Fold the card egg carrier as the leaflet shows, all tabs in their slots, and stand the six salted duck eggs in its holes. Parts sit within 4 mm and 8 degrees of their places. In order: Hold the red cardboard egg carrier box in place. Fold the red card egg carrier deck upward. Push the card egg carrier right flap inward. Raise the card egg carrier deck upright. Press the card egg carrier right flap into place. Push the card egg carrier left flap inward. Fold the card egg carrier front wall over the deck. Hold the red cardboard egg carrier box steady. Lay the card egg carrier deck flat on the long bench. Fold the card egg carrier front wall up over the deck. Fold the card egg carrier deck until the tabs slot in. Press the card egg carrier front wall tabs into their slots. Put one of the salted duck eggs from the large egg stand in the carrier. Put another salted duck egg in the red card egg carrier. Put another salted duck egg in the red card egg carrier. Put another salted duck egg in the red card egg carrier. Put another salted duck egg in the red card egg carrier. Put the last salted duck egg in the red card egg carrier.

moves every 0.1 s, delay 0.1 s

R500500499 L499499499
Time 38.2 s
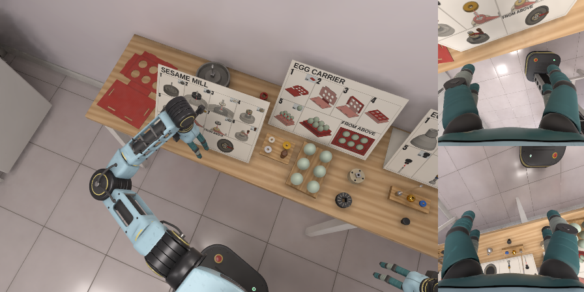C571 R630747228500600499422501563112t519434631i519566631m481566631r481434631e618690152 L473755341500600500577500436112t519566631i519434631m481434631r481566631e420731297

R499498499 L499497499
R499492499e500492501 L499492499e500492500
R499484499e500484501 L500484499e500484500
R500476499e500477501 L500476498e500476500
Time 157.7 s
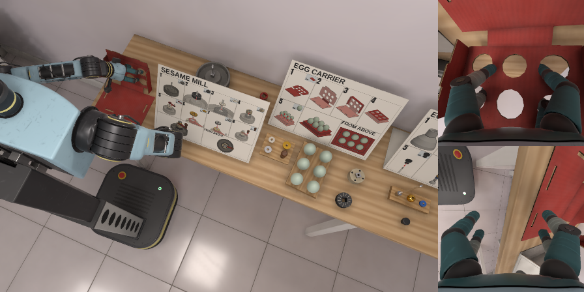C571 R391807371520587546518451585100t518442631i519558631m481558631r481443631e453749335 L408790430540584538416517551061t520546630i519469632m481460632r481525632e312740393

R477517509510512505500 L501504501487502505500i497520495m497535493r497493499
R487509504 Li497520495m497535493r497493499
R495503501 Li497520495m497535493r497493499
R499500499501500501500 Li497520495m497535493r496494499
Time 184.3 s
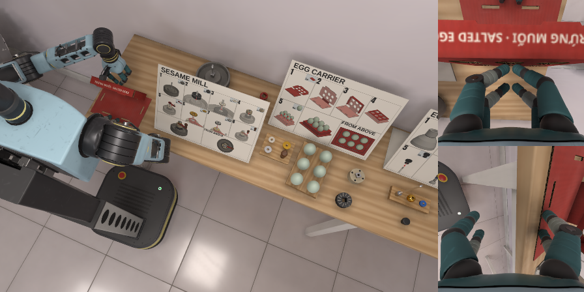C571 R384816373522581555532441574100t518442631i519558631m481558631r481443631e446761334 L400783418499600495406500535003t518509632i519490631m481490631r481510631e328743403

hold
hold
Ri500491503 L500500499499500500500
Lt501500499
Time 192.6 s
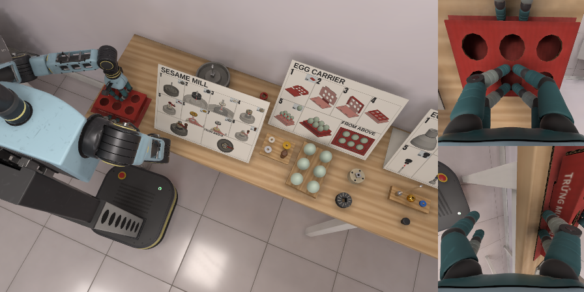C571 R384816373523581555531441574100t518442631i519558631m481558631r481443631e446761334 L397799409496599487406501535002t519510631i519491631m481492631r481509631e324743404

L500503501504500499500m500497501
Li500499500
Lt499500501
Lm500496501
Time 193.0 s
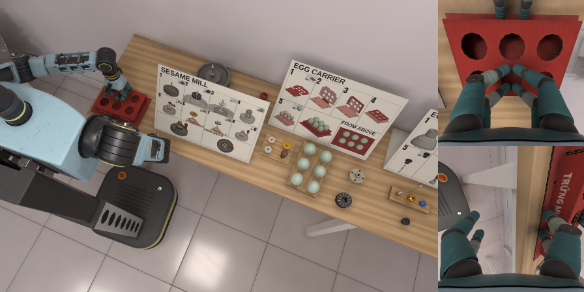C571 R384816373523581555531441574100t518442631i519558631m481558631r481443631e446761334 L397799409497600490406501535002t519509631i519491631m481491631r481509631e323743404

Li500498501r500501500
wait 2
L501504501501500499500
L501504501502500499500
L501505501503500499500m500496501
Lt499502501
L501506502
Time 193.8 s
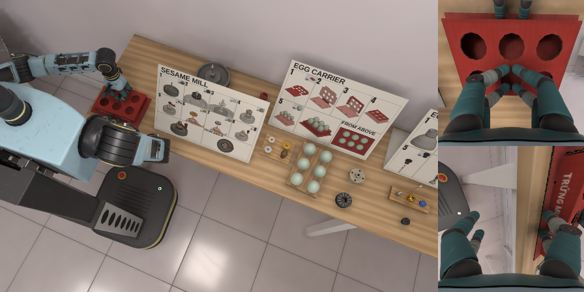C571 R384816373523581555532441574100t518442631i519558631m481558631r481443631e446761334 L397799409498600492406501535002t519509631i519491631m481491631r481509631e323743404

Ri500489502
hold
Li500498501
hold
Lt499503501m500497501
R501504500i500488502 L500505501t499503502m500497502
R501503500 L500505500
R501502500m500485503 L500505499i500498502
R500501499 L500505498
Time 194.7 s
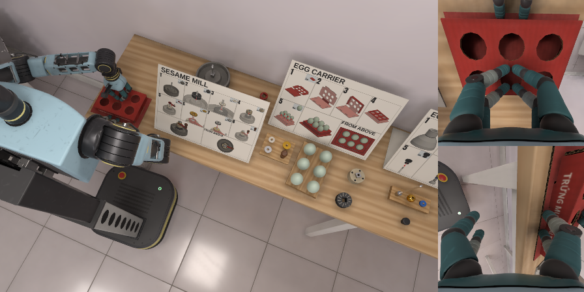C571 R384816373523581554532441575100t518442631i519558631m481558631r481443631e446761334 L397799409498600493406501535002t518509631i519491631m481490631r481510631e323743404

R500500499m500486502
R500499499 Lt499504501i500497501
R500498499
R500497499i500492501
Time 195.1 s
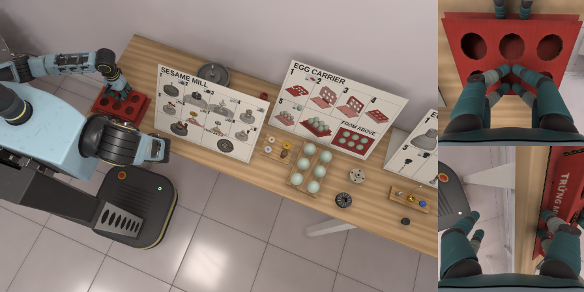C571 R384815374522581554532442575097t518442631i519555632m481555632r481443631e446761334 L397799408498600493406501535002t518509631i519491631m481491631r481510631e323743403

R501498499i500494501m500491501 Lm500496501
R502499499i500497501m500493501 Lt500503502
Ri500499501m500496501 Li500496502
R501501500i500501500m500498500
